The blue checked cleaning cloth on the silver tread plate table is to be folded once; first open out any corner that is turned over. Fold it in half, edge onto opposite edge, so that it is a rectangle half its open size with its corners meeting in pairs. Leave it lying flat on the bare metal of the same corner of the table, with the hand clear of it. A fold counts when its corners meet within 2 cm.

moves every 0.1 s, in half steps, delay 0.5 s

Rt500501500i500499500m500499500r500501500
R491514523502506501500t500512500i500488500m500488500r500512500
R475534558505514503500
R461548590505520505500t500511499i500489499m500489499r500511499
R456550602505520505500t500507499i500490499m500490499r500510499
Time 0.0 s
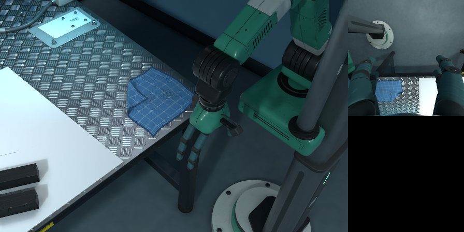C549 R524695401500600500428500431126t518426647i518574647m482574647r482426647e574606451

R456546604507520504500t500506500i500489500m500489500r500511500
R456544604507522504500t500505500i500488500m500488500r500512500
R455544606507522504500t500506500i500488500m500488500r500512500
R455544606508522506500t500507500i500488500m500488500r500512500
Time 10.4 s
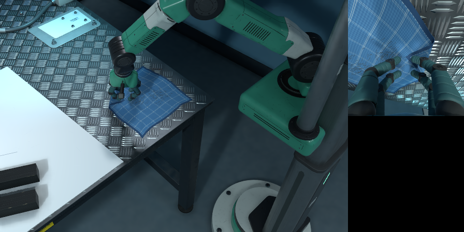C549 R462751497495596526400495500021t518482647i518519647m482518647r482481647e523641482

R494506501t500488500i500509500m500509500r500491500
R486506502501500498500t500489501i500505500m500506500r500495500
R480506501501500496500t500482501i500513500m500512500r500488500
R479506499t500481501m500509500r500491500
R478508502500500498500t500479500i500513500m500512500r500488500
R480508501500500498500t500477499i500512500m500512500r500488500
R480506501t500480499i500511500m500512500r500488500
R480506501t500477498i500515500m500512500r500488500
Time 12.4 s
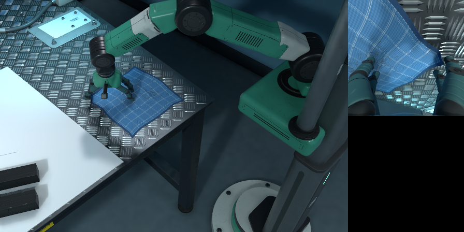C549 R450751498499597526400499500126t518424646i518588640m482573647r482427647e517654482

R498496500500500500500
R496474501500500502500
R495452497499498502500t500508501i500492500m500492500r500508500
R503440481496490501500t500510499i500487500m500487500r500512500
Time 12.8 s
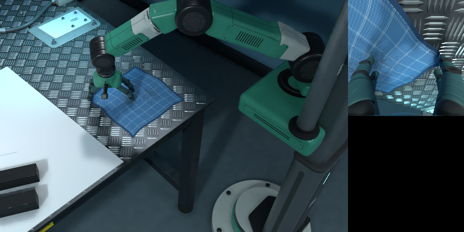C549 R450751498499597526400499500126t518424646i518575646m482574646r482426646e516654482

R515450463493480498500t500509499m500488500r500512500
R526468448493472496500t500507499i500489500m500489500r500511500
R529480443490466494500t500506500i500489500m500488500r500512500
R532490440490464494500t500505500i500488500m500488500r500512500
R532496438488462495500t500506500i500489500m500488500r500512500
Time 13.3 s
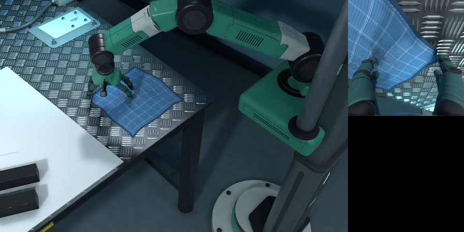C549 R449747498499597526400499499126t519430648i518573647m482572647r482428647e518652482

R532500438488462495500t500507500i500489500m500488500r500512500
R530502439488462493500t500508500i500488500m500488500r500512500
R530506439490464492500t500508500i500489500m500488500r500512500
R530510439488464493500t500509500i500488500m500488500r500512500
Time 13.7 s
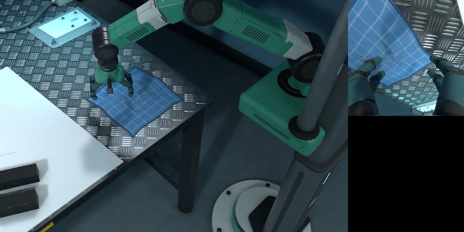C549 R453740489497598521401501483101t519441647i518558647m482557647r482443647e522643479

R532516438488464495500t500509500i500488500m500488500r500512500
R529522443488464495500t500509500i500488500m500489500r500511500
R526534448490466494500t500511500i500495500m500495500r500505500
R520540458492474494500t500512500i500494500m500496500r500505500
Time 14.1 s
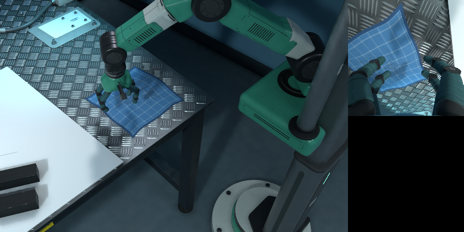C549 R459739477496599513409502459079t519449647i518544647m482542647r482457647e526638475

R513532476495484497500t500512500
Rt500505499i500489498m500489498r500511498
Rt500514495i500477492m500477492r500522492
R500498500t500503500i500501500m500501500r500499500
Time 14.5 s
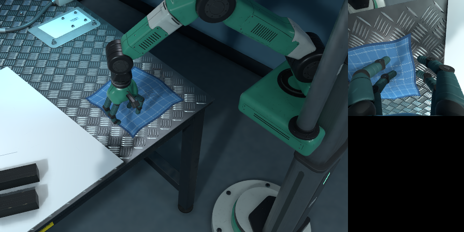C549 R465742465498600505422502438055t519460647i518531647m482529647r482471647e528636471

Rt500500501r500492502
R500502502500502498500
R501504506500504498500
R502508510500506498500
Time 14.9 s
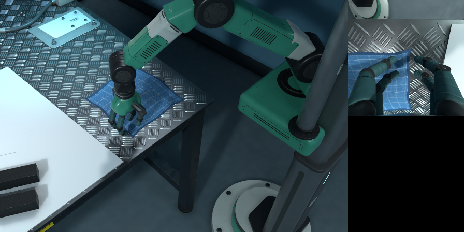C549 R468748459500600501430501428036t519473647i518524647m482524647r482476647e527638469

R502508508
R501510506500502498500
R499512502
R498514500
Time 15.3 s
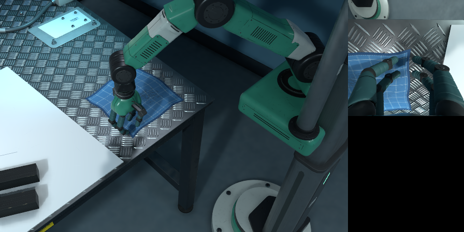C549 R468748459500600501430501429032t519476647i518523646m482523646r482477646e526638469

R500512500
R502512500
R500512500
R500512500
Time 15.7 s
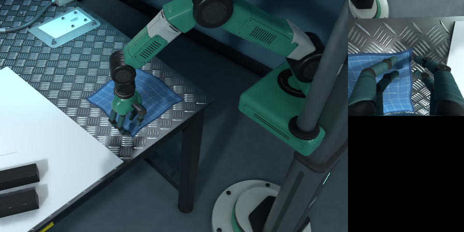C549 R468749461501600501428501430034t519475647i518525647m482525646r482475647e526639469

R500500500
hold
hold
hold
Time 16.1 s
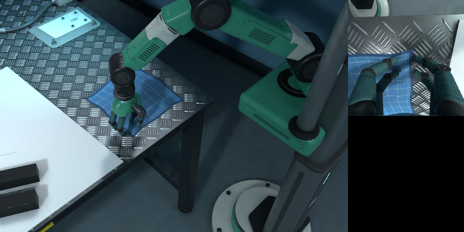C549 R468752461502600501428502430034t519475647i518525647m482525646r482475647e525641469

hold
hold
hold
R500502500
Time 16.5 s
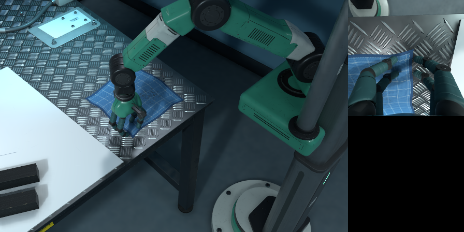C549 R468752461502600501428502430034t519475647i518525647m482525646r482475647e525641469

R500504500499500502500t500504500i500496500m500497500r500504500
R500508500t500506500i500495500m500495500r500505500
Rr500505500
Rt500505500i500495500m500495500r500505500
Rt500505500i500495500m500495500r500505500
Rt500505500i500495500m500495500
Rt500504500i500495500m500495500r500504500
Rt500504500i500495500m500495500r500504500
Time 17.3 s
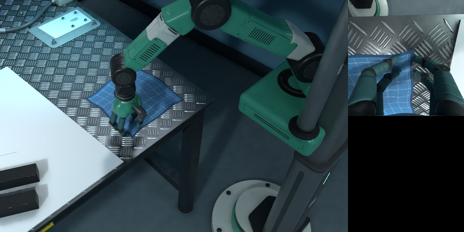C549 R468752461501600500428501430029t519478647i518523647m482523646r482477647e525640470

Rt500504500i500495500m500495500r500504500
Ri500495500m500495500r500504500
Rt500503501i500495500m500495500r500504501
Rt500503501i500495500m500495500
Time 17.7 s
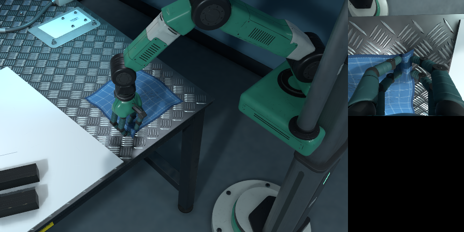C549 R468752461501600500428501430017t519484646i518517647m482517646r482483646e525641470

Rt500503500i500495500m500495500r500504500
Rt500504500i500495500m500495500r500504500
Rt500505500i500494500m500495500r500505500
Rt499500500m500494500
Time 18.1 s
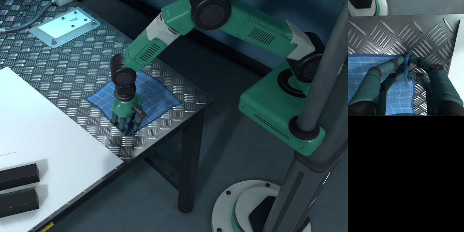C549 R468752461500600500428500430007t519489646i518512646m482512646r482488646e525641470

Rt500500499i500498499m500493499r500506499
Rt500504499i500495498m500496498r500504499
R500508500t500508497i500491495m500491495r500509496
Rt500512496i500486494m500486493r500514494
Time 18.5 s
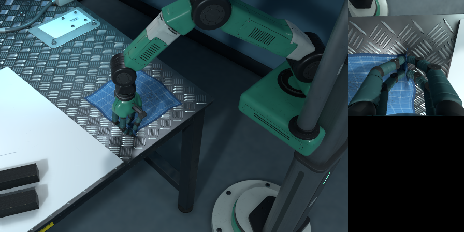C549 R468752461500600500428500430001t519492647i518509647m482508647r482491647e525640470

Rt500511495i500484493m500485493r500515493
hold
hold
R502480508491498506500
